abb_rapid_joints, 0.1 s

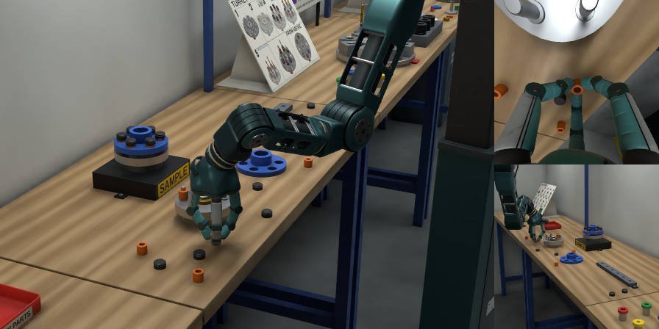R joints -79 22 89 -36 -92 -121, 230 427 27, 0 0 -100, -98 -21 0, 14, tips 0 -14 152, 14 8 152, -14 8 152. Torso joints 725. Base. Camera -645 1513 760, 55 -74 -39, -80 -60 1
MoveAbsJ [-78.9,22.4,88.6,-36.2,-91.9,-120.9], vmax, fine, tool0;
g_MoveTo 13.8;
Set_thumb [0.0,-13.9,152.2];
Set_index [13.8,8.0,152.2];
Set_middle [-13.6,7.9,152.5];
Set_torso [725.1];
Set_base [0.0,0.0,0.0];

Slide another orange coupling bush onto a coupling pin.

MoveAbsJ [-78.8,22.9,91.3,-36.3,-94.5,-122.8], vmax, fine, tool0;
g_MoveTo 0.4;
Set_thumb [0.0,-1.9,145.9];
Set_index [-2.6,-1.7,142.8];
Set_middle [2.7,-1.8,143.1];
